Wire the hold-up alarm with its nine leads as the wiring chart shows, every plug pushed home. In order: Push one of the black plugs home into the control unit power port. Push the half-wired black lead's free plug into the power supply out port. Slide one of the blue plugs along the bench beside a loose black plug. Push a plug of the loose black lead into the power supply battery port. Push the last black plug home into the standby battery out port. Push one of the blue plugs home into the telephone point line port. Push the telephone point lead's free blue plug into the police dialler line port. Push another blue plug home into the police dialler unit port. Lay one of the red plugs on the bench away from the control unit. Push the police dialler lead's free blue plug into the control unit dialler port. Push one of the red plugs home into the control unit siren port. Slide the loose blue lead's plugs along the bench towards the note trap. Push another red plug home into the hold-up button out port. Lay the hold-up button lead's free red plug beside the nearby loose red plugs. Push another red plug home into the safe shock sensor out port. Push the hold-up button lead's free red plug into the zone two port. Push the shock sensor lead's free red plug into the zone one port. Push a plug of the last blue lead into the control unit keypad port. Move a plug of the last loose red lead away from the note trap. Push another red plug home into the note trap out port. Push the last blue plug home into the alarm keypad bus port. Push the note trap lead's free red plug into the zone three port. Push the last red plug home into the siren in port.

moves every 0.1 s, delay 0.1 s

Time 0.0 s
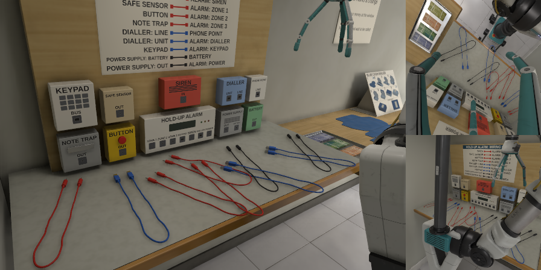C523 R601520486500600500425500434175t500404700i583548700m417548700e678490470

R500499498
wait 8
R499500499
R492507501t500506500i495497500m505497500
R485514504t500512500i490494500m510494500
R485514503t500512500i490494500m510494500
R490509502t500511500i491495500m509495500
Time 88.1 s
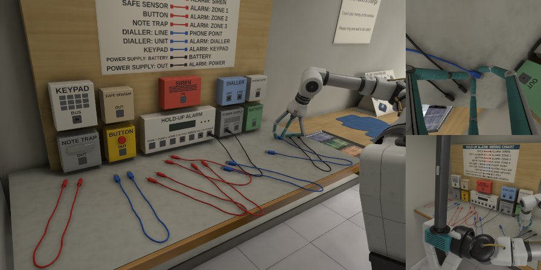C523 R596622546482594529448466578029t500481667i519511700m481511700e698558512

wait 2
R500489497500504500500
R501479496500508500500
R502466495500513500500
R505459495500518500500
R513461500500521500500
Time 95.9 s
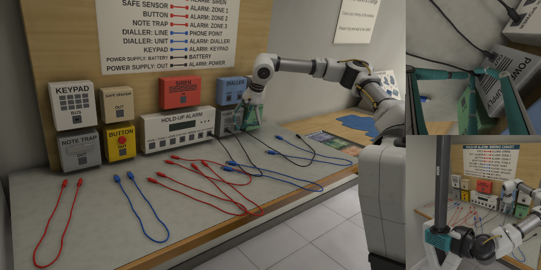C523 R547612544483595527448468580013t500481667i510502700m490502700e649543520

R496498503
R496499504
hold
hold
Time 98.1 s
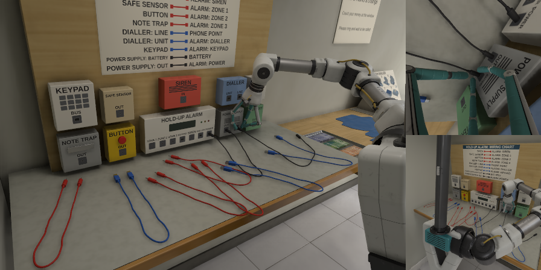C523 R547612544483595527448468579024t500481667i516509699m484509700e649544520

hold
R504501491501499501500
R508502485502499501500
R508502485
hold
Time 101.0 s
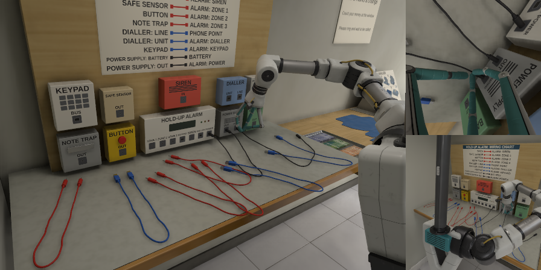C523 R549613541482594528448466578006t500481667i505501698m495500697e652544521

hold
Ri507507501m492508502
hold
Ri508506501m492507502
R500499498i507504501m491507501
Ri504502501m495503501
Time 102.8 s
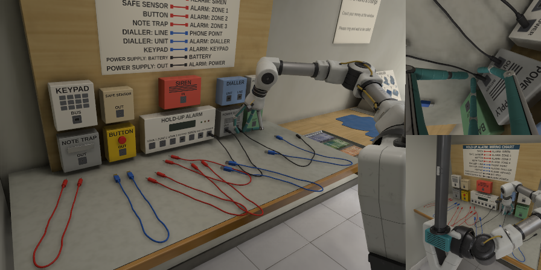C523 R550615540482594528448466578024t500481667i516509700m484509700e652545521

hold
R499498498
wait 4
Ri490494498m510494498
hold
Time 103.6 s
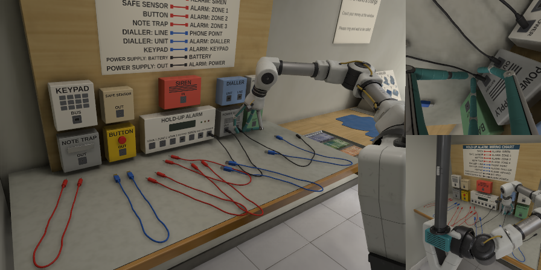C523 R549615540482594528448466578021t500481667i514508699m486508699e652545521

Ri490494497m510494497
Ri491495497m511495496
Ri489494496m512495495
Ri488495496m513496495
Ri487495495m514496495
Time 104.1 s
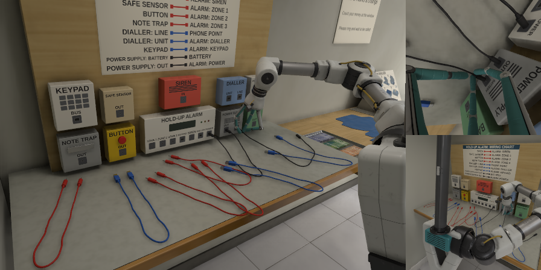C523 R549615540482594528448466578010t500481667i507503698m492503698e652545521

Ri486496495m515498495
hold
Ri486497494m516499494
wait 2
R500496501
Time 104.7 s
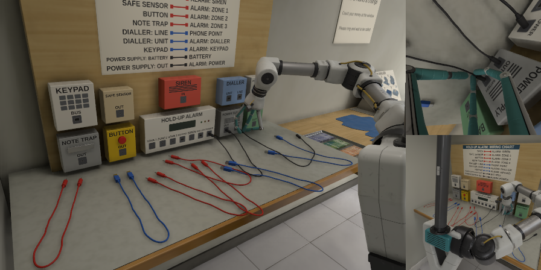C523 R549615540482594528448466578010t500481667i507503698m493504698e652545521

R499494503
R497493506
R494493508
R492494510
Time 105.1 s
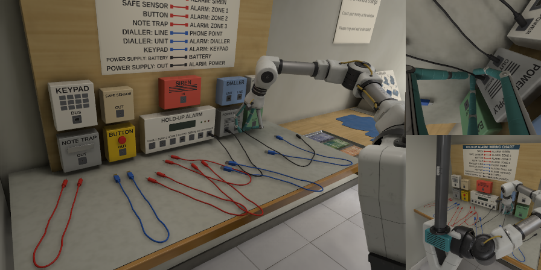C523 R549614542482594528448467578009t500481667i507499697m493500696e651544521

R491495512
R490496513501500501500i492503500m512504497
R489497513i493507501m510508498
R490499512i495510502m508512500
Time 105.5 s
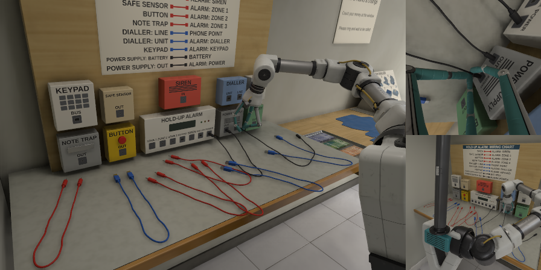C523 R547613544482594528447467578016t500481667i508491696m494490694e649545521

R491501512i492509500m511511499
R494501511
R497500511m508511500
R497497509
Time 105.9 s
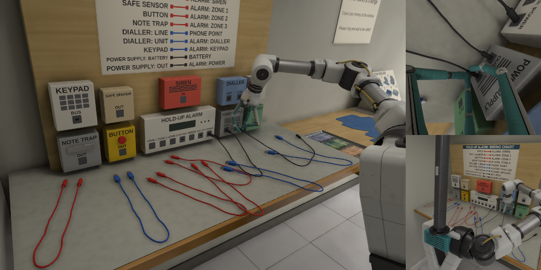C523 R546613545482594528447467578022t500481667i510486695m496484692e648545521

R496496508
R495497506
R495499505
R501500499
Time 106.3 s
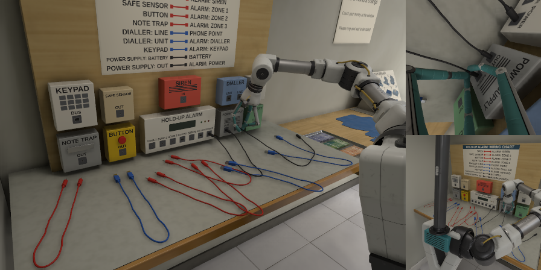C523 R546613545482594528447467578023t500481667i509485694m495484691e648545521

R506501494e508499500
R506500493e509499500
Re505499500
R501499498i490507499m509506498
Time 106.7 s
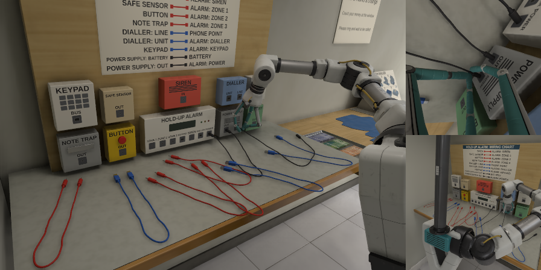C523 R548613543481594528448466578013t500481667i509493697m495493694e651544521

Ri489504498m511503497
Ri489503497m511502497
hold
R501499500m511501496
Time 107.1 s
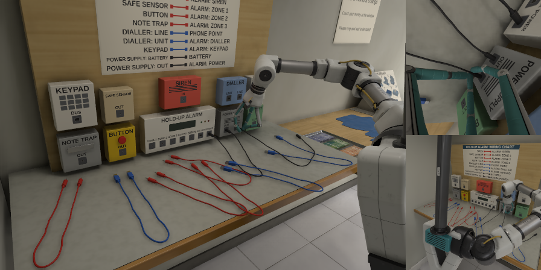C523 R548613543482594528448466578013t500481667i509493697m495493694e651544521

R504499497
R505499498
R501497502
R496497507
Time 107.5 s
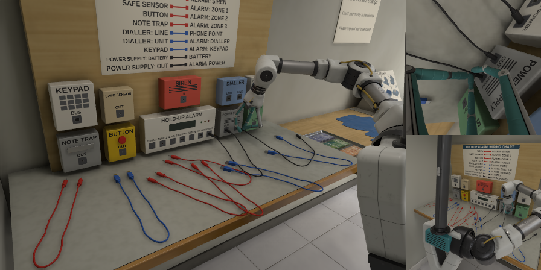C523 R549613543481594529448466578011t500481667i509495697m496495694e652544521

R490497511
R489499513
R489500513
R493501512
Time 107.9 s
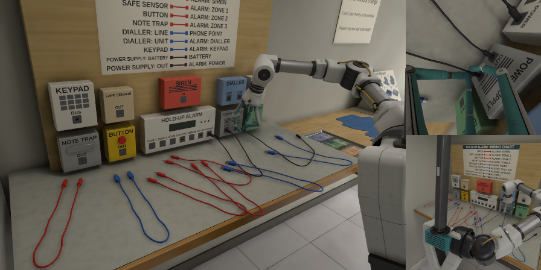C523 R547613546482594528447467578022t500481667i509485694m496485691e649545521

R496499511i490512500m509509500
R498498510i489513500m510510500
R497495508
R495496506
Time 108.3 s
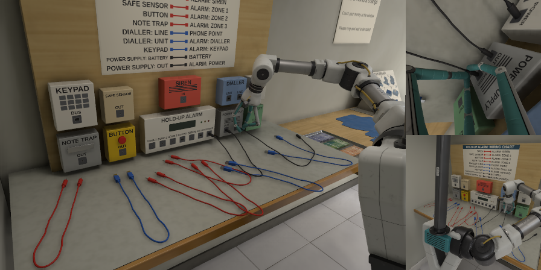C523 R547613547482594528447467578026t500481667i510482693m497483690e649545521

R494498505i493509500
R497500500m506508500
R504500493
R508500490
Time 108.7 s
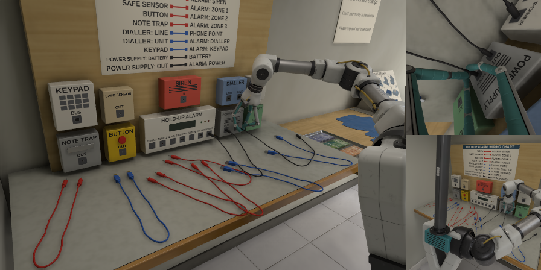C523 R547613546482594528447466578025t500481667i510482693m496483690e649545521

R508499491i493508500m507507500
Ri491503498m509501497
Ri489500496m509497496
hold
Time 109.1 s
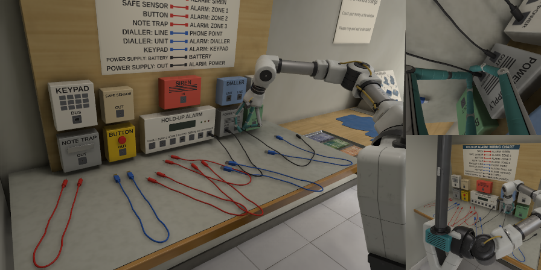C523 R548613545481594529448466578017t500481667i510490695m497490692e652545521

Ri489501497
hold
R503498495
R504497493
R502496496
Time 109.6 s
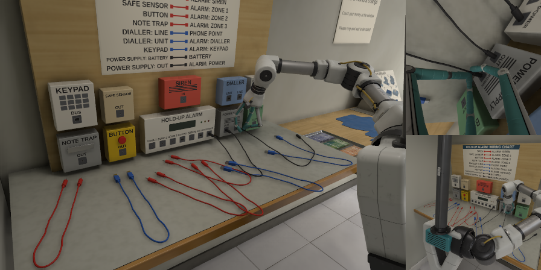C523 R549613544481594529448466578015t500481667i509492696m497489692e652545521

R497495501e496498499
R492496507
R488497511i491501498m507499497
R489500512i493507499m507502498
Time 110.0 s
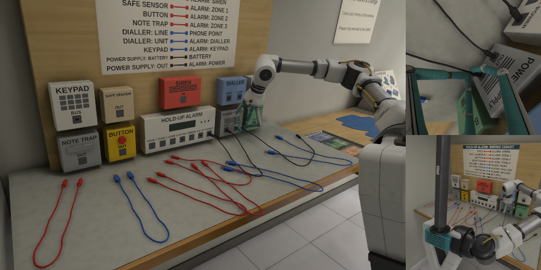C523 R548613545482594528448466578021t500481667i508488695m497483690e650544521

R491502512i496511501m506506499
R495499511i500516504m505508501
R498497510i504516506m504508501
R498495508i493508500m508505498
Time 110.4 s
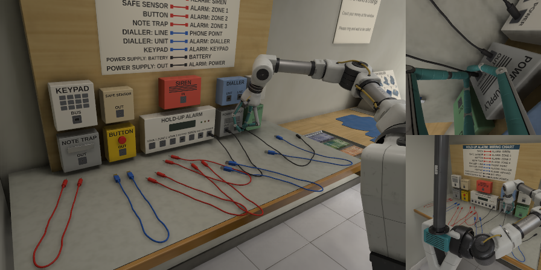C523 R546613547482594528447467578024t500481667i513494698m499478688e649545521

R497493503
R496494500m505510501
R497496498i488499496
R503498492i492503498
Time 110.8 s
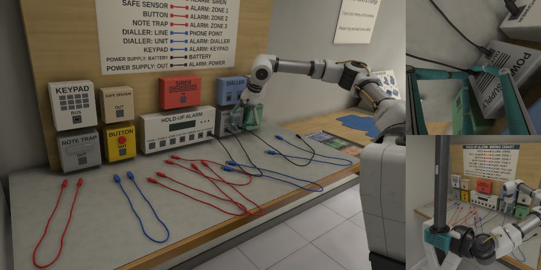C523 R546613548482594528448466578025t500481667i512493697m499476687e649545521

R509499486i494505499
R510499487i495504499
R507498490i493500498m507504498
hold
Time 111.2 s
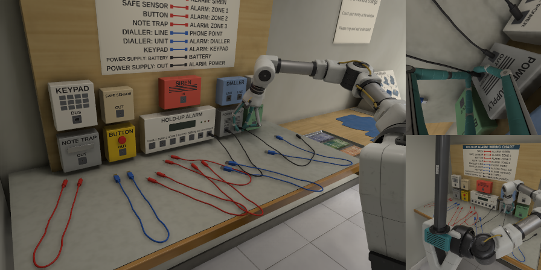C523 R548614545481594529448466578017t500481667i513500698m500487690e651545521

Ri493499498
Ri494501499
Ri494503499
R503497495i494503499m505499497
R506497491i494503499
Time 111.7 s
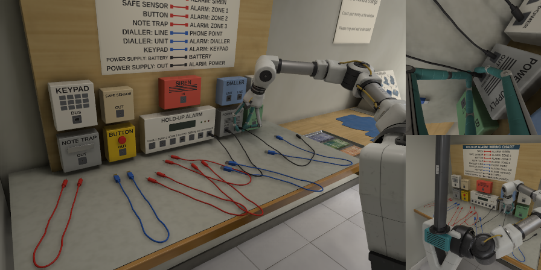C523 R548614544481594529448466578017t500481667i512503699m500487689e652545521

R508497489m505500498
R507497490
Ri494501499
Ri495503499
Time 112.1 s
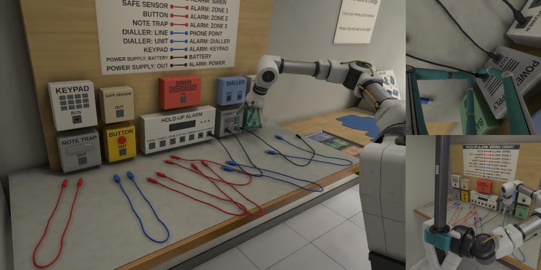C523 R550613542481594529448466578017t500481667i512508700m502489689e653544521

Ri495504499
R501498497i495504499
Ri495505499
Ri495505499
Ri501500499m501508503
Ri507495498m493514506
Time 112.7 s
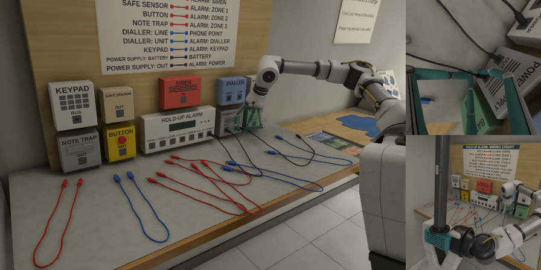C523 R550614541482594529448466578019t500481667i512512701m502489689e654545521

Ri510494498m492513506
Ri508494498m490511505
Ri499500500m489510505
Ri495503501m488508504
